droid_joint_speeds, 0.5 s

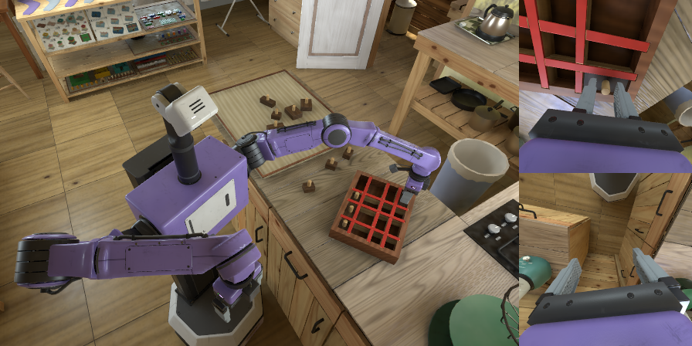R joints 170 31 41 106 4 -107 77, 392 -160 336, 0 0 -100, 0 100 0, 94. L joints 121 38 -7 46 10 -82 3, 550 600 71, 0 0 -100, -20 98 0, 34. Torso joints 760. Base. Camera 600 -337 1067, -42 50 -75, 77 64 0

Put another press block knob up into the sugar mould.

[0.01, 0.00, 0.00, 0.01, 0.00, 0.00, 0.00, 0.00, 0.31, 0.00, -0.13, 0.20, -0.05, -0.06, 0.05, 0.64, 0.000, 0.000, 0.000, 0.000]
